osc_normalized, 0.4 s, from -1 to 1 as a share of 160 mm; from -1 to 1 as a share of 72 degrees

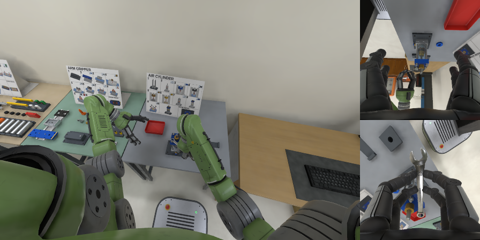R 376 18 174, 0 0 -100, -83 55 0, 8, tips 18 -12 146, 18 12 146, -18 11 145, -18 -11 145. L 449 281 201, 0 -65 -76, 100 0 0, 126, tips 18 74 147, 18 -74 147, -18 -74 147, -18 74 147. Base. Camera 105 12 829, 58 8 -81, 14 -99 0

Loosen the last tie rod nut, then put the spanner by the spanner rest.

[-0.006, -0.296, 0.060, 0.001, 0.000, 0.128, 1.00, 0.000, 0.000, 0.000, 0.000, 0.000, 0.000, 0.000, 0.000, 0.000, 0.000, 0.000, 0.000, 0.000, 0.000, 0.000, 0.000, 0.000, 0.000, -1.00, 0.000, 0.000, 0.000, 0.000, 0.000, 0.000, 0.000, 0.000, 0.000, 0.000, 0.000, 0.000, 0.000, 0.000, 0.000]
